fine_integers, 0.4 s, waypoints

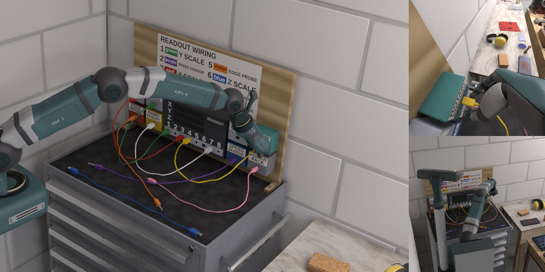R 732 -367 150, 53 36 -77, 0 -91 -43, 17, tips 15 15 124, 21 54 126, 5 40 64. Base. Camera -689 -1315 1118, 68 56 -48, 66 -75 6
73182,-36672,14969,-26111,1654,-7412,1665,1523,1536,12422,2090,5410,12573,505,3994,6379,0,0,0

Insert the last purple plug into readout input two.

66427,-35934,19478,-26274,1717,-6699,1651,1505,1540,12420,2109,5377,12537,503,3953,6436,-5,0,-2
